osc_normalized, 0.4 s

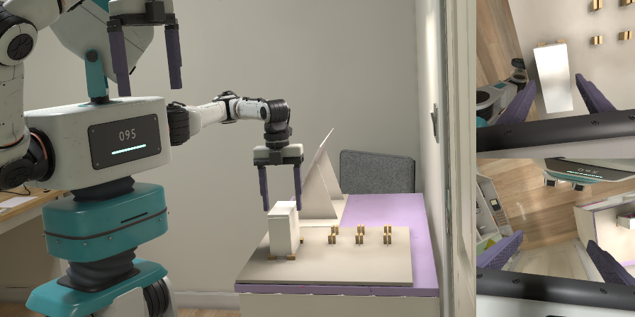R 300 -55 1348, 0 0 -100, 0 100 0, 128. L 264 413 979, 1 0 -100, 92 38 1, 79. Base. Camera 1144 -856 1396, -62 77 -18, 79 61 -9

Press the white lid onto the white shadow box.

[0.000, 0.000, 0.000, 0.000, 0.000, 0.000, -1.00, -0.019, 0.017, 0.271, 0.000, 0.000, 0.000, -0.23, 0.000, 0.000, 0.000]
